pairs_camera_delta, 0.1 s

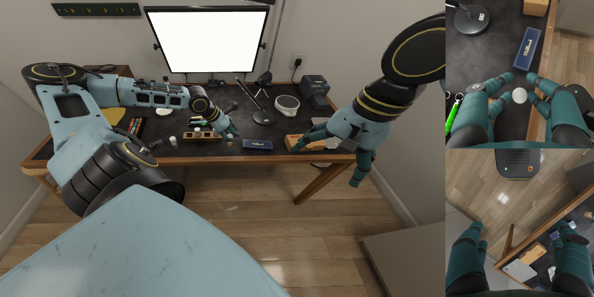R 238 23 341, 0 62 78, -72 -54 43, 112, tips 19 -66 131, 19 66 131, -19 66 131, -19 -66 131. L 42 -63 629, 55 41 73, 23 77 -60, 19, tips 19 18 131, 19 -17 131, -19 -20 131, -19 20 132. Camera 558, 0 -62 -79

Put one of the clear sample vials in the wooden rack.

R: position x=+0 y=+0 z=+0 rotation rx=+0.1 ry=+0.0 rz=+0.0 | L: position x=-30 y=-42 z=-25 rotation rx=-0.1 ry=+0.1 rz=+0.1 grip=+1 thumb thumb_x=+0 thumb_y=+0 thumb_z=+0 index index_x=+0 index_y=-1 index_z=+0 middle middle_x=+0 middle_y=+3 middle_z=+0 ring ring_x=+0 ring_y=-4 ring_z=-1
